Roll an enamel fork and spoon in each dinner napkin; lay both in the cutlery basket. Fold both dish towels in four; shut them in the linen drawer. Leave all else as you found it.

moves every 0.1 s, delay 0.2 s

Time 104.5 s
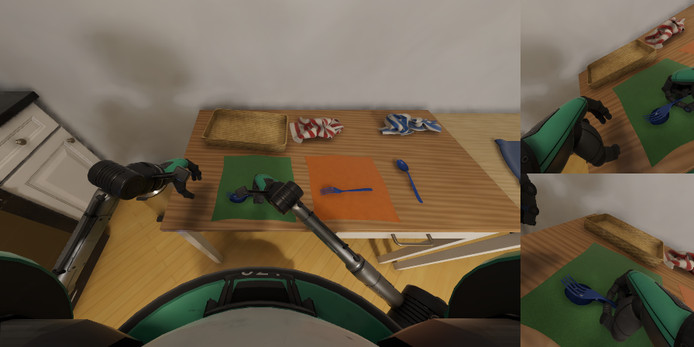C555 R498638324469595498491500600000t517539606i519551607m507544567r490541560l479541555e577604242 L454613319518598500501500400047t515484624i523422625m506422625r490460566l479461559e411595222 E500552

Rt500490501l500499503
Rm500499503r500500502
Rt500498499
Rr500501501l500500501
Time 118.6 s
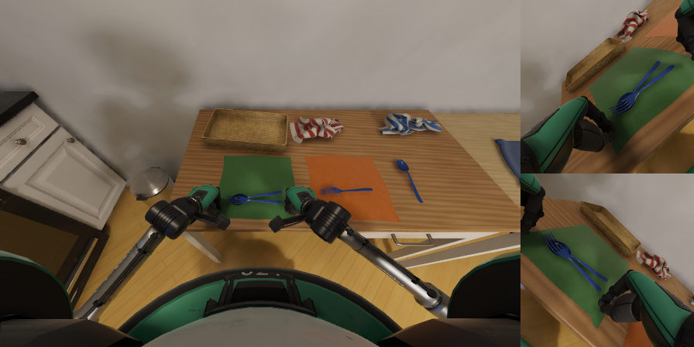C555 R527632309494600505482495598000t514542625i523548625m506550625r490541561l478540555e602594231 L469633310505600505484506401000t514462624i522451625m506446625r490459562l479460556e414595214 E500552

Rt502514495i499497498m499495497r500500499l501501499 Lt497520499m499497500
Rt502513496m499495498r500500498l501501498 Lt497520498
Rt502514495i499496498m500495498 Lt497517497
Rt502513495i499497498r500501498l500500498 Lt498513497
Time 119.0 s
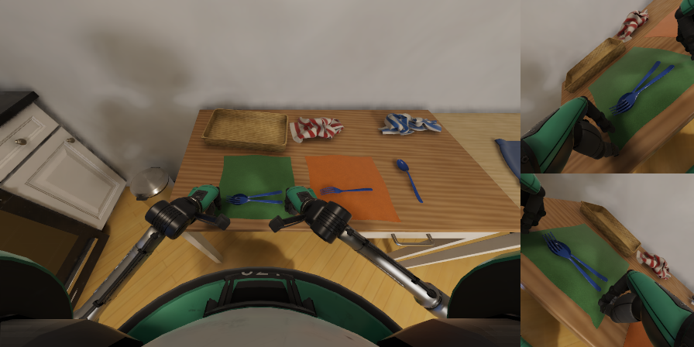C555 R527632309494600505482495598000t514543624i523548625m506550625r490541562l478539557e602594231 L469633310505600505484506401026t511487627i521451625m504441625r490459562l479460556e414595214 E500552

Rt502508497i500499499m500497498l500500499 Lt499508498
Rm500497499r499500500l500500501
Rt502509497m500497498
Lt500501500
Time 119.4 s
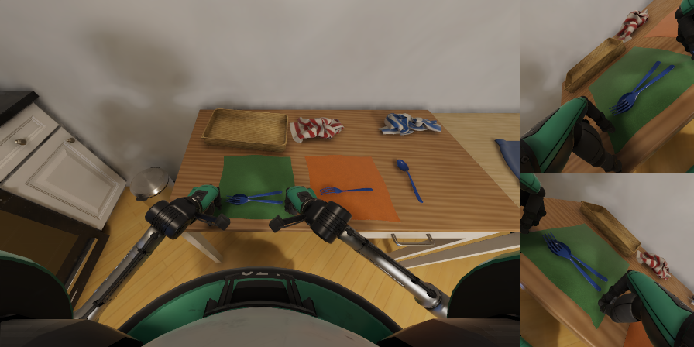C555 R527632309494600505482495598000t514542625i523548625m506550625r490542560l479540554e602594231 L469633310505600505484506401045t508505624i521451625m504441625r490459562l479460556e414595214 E500552

Rt501503499i500503501m499503500r500500501
Rt501495499i500504501m499505500 Li500496501
Rt500488501i500504501
Rt498480503i500504501m499505500
Rt498479503i500504502m499505501
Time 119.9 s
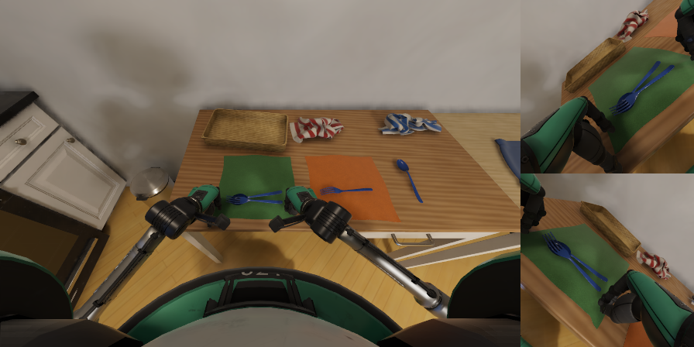C555 R527632309494600504482495598000t514541624i523549625m506552625r490541561l478540556e602594231 L469633310505600505484506401047t508508624i520451625m504441625r490459562l479460556e414595214 E500552

Rt497479501m499505501
Rt497480499i499504501
Rt497480498i499504501
Rt497485498i499504501
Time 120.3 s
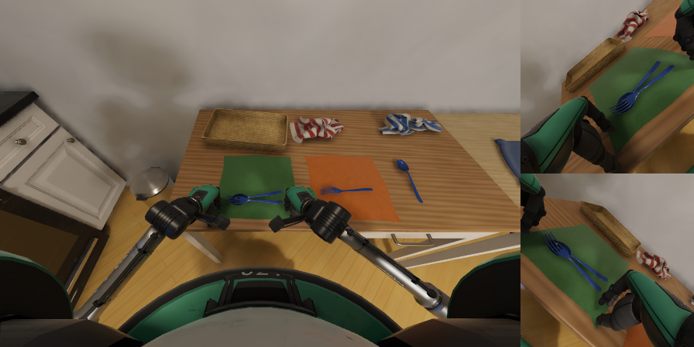C555 R527632309494600505482495598022t512518627i523551626m505558625r490541561l478540556e602594231 L469633310505600505484506401047t508508624i520451625m504441625r490459562l479460556e414595214 E500552

Rt498488498i499504501
Rt499492498i499504501
Ri500504501
Ri500504501
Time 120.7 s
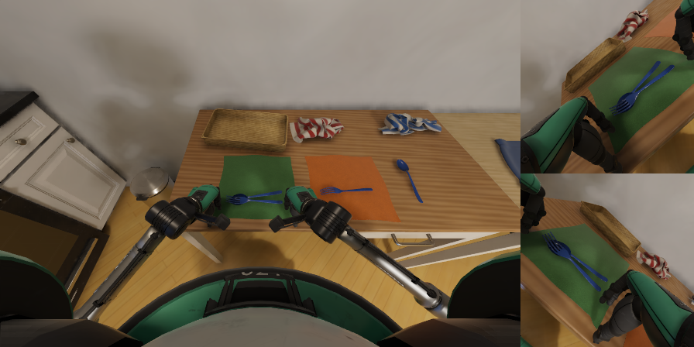C555 R527632309494600505482495598046t508497625i521556627m504560626r490541561l478540556e602594231 L469633310505600505484506401047t508508624i520451625m504441625r490459562l479460556e414595214 E500552

Ri500504501
Ri500504501
Ri500504501
Ri500504501
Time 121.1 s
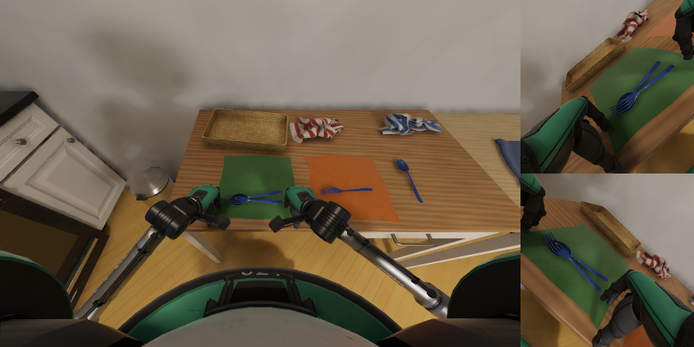C555 R527632309494600505482495598053t508492624i521562628m504560626r490541561l478540556e602594231 L469633310505600505484506401047t508508624i520451625m504441625r490459562l479460556e414595214 E500552

Ri500504501
Ri501504501
Ri501504500
Ri501504500
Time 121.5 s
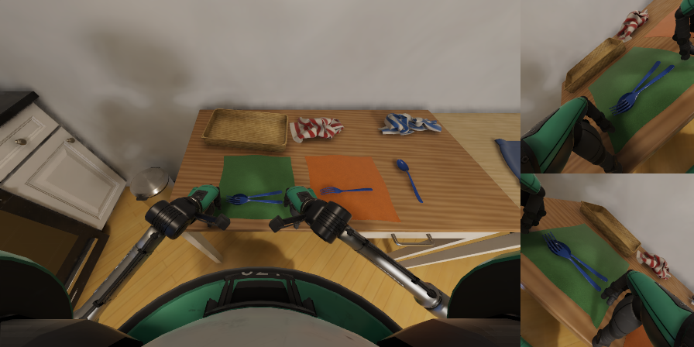C555 R527632309494600505482495598056t508492624i521567629m504560626r490541561l478540556e602594231 L469633310505600505484506401047t508508624i520451625m504441625r490459562l479460556e414595214 E500552

Ri500503500
Ri500499500
hold
hold
R500503503500501500500i500497499 L500503502500499500500i500492502
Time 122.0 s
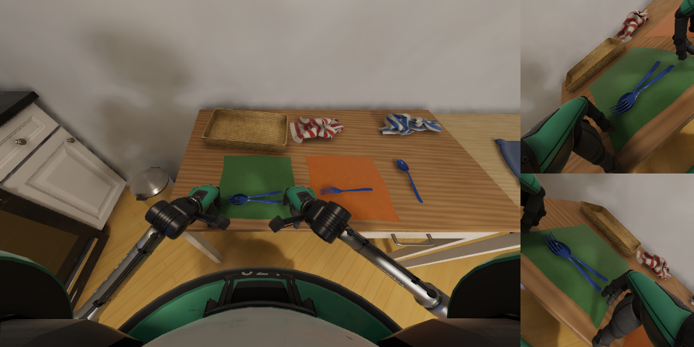C555 R527632309494600505482495598058t508492624i522570629m504560626r490541561l478540556e602594231 L469633310505600505484506401047t508508624i520451625m504441625r490459562l479460556e414595214 E500552

R500506506501503500500 L501507504501497500500
R499508507501505500500 L501508505501495499500
R499507506501505500500i499496499 L501507504501495499500i501492502
R499506504501503500500i499496498 L501506503501497500500i501492502
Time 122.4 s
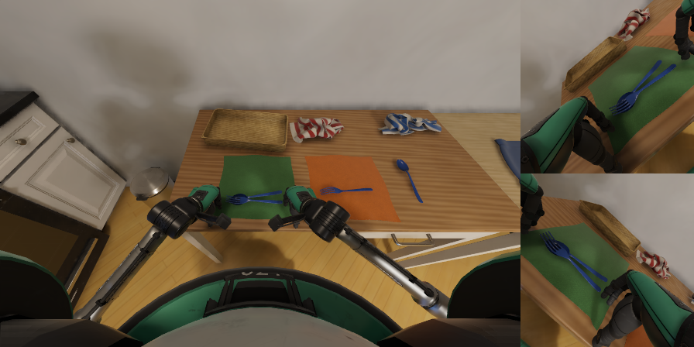C555 R527633310495600505484494599056t508492624i522566628m504560626r490541561l478540556e601594231 L469634311505600505486506401048t508508624i520448626m504441625r490459562l479460556e416596214 E500552

R500505502i499496498 L501505501i501492502
R500505500i500497498 L500505500i500492501
R500505500 L500505500i500492501
R500505500 L500504500i500492501
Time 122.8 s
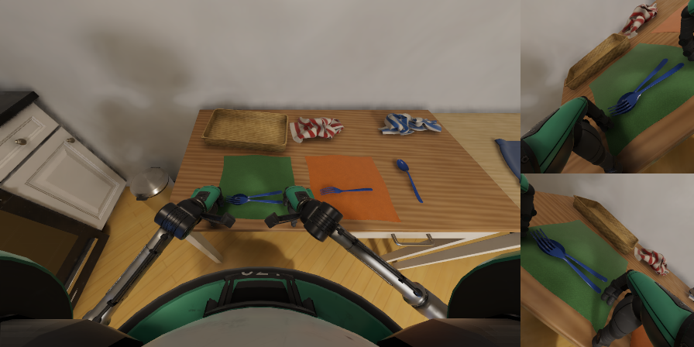C555 R527636312495600506489493599053t508492624i521562626m504560626r490541561l478540556e598596230 L469637312505600507491507401052t508508624i521440628m504441625r490459562l479460556e418597213 E500552

R500505500 L500503500i501492501
L500504500i501492501
Lt501499500i501492500
Lt501498501
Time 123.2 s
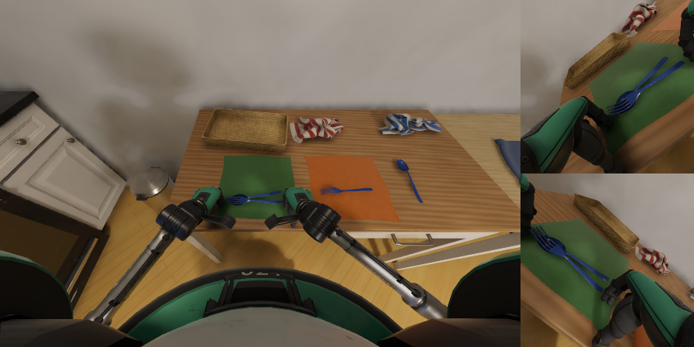C555 R527638312495600507489493599053t508492624i521560625m504560626r490541561l478540556e598596230 L469638312505600507491507401056t507508623i521434629m504441625r490459562l479460556e419597213 E500552

Li500497500
Lt502497501i500503499
Rt502508501 Lt502496501i500505499
Rt503513501 Li500504499
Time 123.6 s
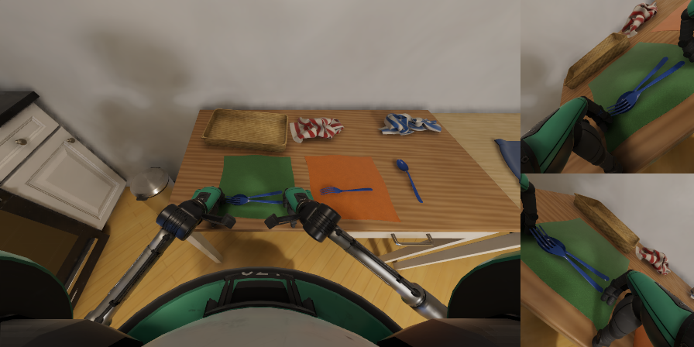C555 R527638312495600506489493599052t508492624i521560625m504560626r490541561l478540556e598596230 L469638312505600507491508401058t507508623i522429629m504441625r490459562l479460556e419597213 E500552

Lt502495501i499505498
Lt503493502i499505498
Lt504491503i500505498
Lt504489503i500503499
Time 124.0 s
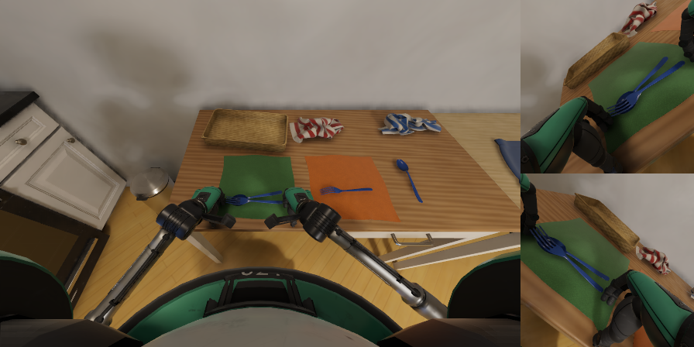C555 R527638312495600506488494599048t508497624i521560625m504560626r490541561l478540556e598596231 L469638313505600507491507401056t508508623i521433628m504441625r490459562l479460556e419597213 E500552

Rt502507501 L500503501
Lt505491502
Lt505493502
Lt505494502
